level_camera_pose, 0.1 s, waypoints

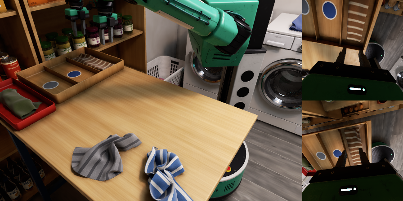R -378 388 1158, -6 100 -7, 61 9 79, 40. L -217 390 1045, -6 100 -6, 61 8 79, 40. Base. Camera 551, 0 58 81, 100 1 0
R406597539494600493561509579040 L446597511494600494561508579040 B500500500

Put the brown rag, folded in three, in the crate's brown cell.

R405598540493599492561511579040 L446598511 B500500499
